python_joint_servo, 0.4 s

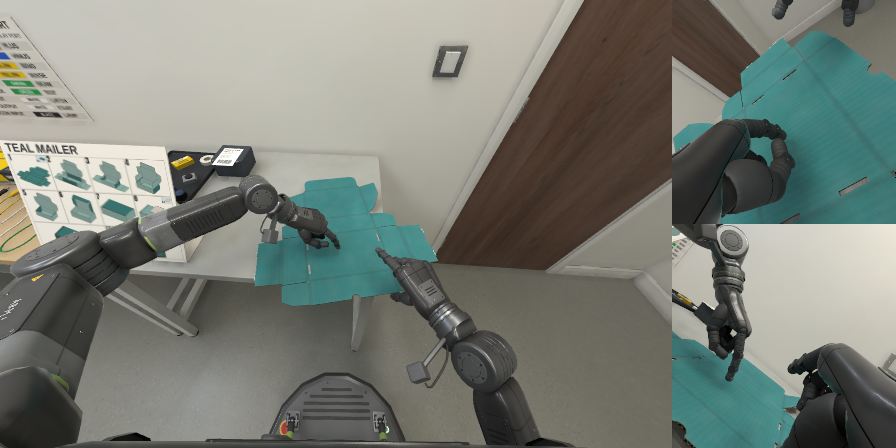R joints -25 13 -5 143 35 -34 -23, 349 -114 924, 64 33 -70, 61 33 72, 71, tips 15 -12 123, 16 105 124, 6 43 74, -10 40 66, -22 39 60. L joints 69 38 -76 97 88 -57 -26, 460 64 878, 0 -1 -100, -20 98 -1, 0, tips 33 -78 95, 29 -110 122, 6 -40 64, -10 -38 59, -22 -37 55. Torso joints 294. Base. Camera 90 1 1383, 67 1 -74, 1 -100 0
right.servo_j([-0.440, 0.220, -0.084, 2.495, 0.608, -0.588, -0.403])
right.gripper.move(0.071)
right.move_thumb(0.015, -0.012, 0.123)
right.move_index(0.016, 0.105, 0.124)
right.move_middle(0.006, 0.043, 0.074)
right.move_ring(-0.010, 0.040, 0.066)
right.move_little(-0.022, 0.039, 0.060)
left.servo_j([1.205, 0.670, -1.330, 1.697, 1.527, -0.991, -0.461])
left.gripper.move(0.000)
left.move_thumb(0.033, -0.078, 0.095)
left.move_index(0.029, -0.110, 0.122)
left.move_middle(0.006, -0.040, 0.064)
left.move_ring(-0.010, -0.038, 0.059)
left.move_little(-0.022, -0.037, 0.055)
torso.move(0.294)
base.move(0.000, 0.000, 0.000)

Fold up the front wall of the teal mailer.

right.servo_j([-0.548, 0.070, -0.209, 2.345, 0.433, -0.276, -0.483])
right.move_index(0.016, 0.106, 0.124)
right.move_middle(0.006, 0.043, 0.075)
right.move_ring(-0.010, 0.040, 0.067)
right.move_little(-0.021, 0.039, 0.060)
left.servo_j([1.197, 0.664, -1.326, 1.670, 1.555, -1.000, -0.528])
left.move_ring(-0.010, -0.038, 0.058)
